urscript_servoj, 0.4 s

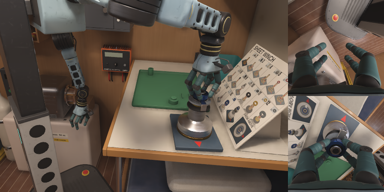R joints 98 102 -112 111 -97 78 20, 337 -491 1047, 0 0 -100, -99 17 0, 25, tips 19 -20 130, 19 21 130, -19 24 131, -19 -25 131. L joints 17 4 -114 16 -94 24 -127, 159 201 575, -20 2 -98, -90 -40 17, 46, tips 19 31 131, 19 -31 131, -19 -31 131, -19 31 131. Torso joints 865. Base. Camera -207 -857 1358, 56 68 -47, 79 -61 5
servoj([1.7154, 1.7824, -1.9559, 1.9393, -1.6963, 1.3576, 0.3456]) # right
rq_move(198) # right
set_thumb([0.019, -0.020, 0.130]) # right
set_index([0.019, 0.021, 0.130]) # right
set_middle([-0.019, 0.024, 0.131]) # right
set_ring([-0.019, -0.025, 0.131]) # right
servoj([0.2900, 0.0727, -1.9816, 0.2843, -1.6369, 0.4272, -2.2178]) # left
rq_move(149) # left
set_thumb([0.019, 0.031, 0.131]) # left
set_index([0.019, -0.031, 0.131]) # left
set_middle([-0.019, -0.031, 0.131]) # left
set_ring([-0.019, 0.031, 0.131]) # left
set_torso([0.865])
set_base([0.000, 0.000, 0.0000])

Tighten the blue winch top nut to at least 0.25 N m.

servoj([1.6918, 1.7745, -1.9351, 1.9442, -1.6897, 1.3528, 1.4176]) # right
rq_move(231) # right
set_thumb([0.019, -0.004, 0.124]) # right
set_index([0.019, -0.006, 0.118]) # right
set_middle([-0.019, -0.007, 0.117]) # right
set_ring([-0.019, 0.006, 0.118]) # right
servoj([0.2827, 0.0607, -1.9650, 0.2558, -1.6185, 0.4290, -2.2556]) # left
set_index([0.019, -0.031, 0.132]) # left
set_middle([-0.019, -0.031, 0.132]) # left
set_ring([-0.019, 0.032, 0.132]) # left
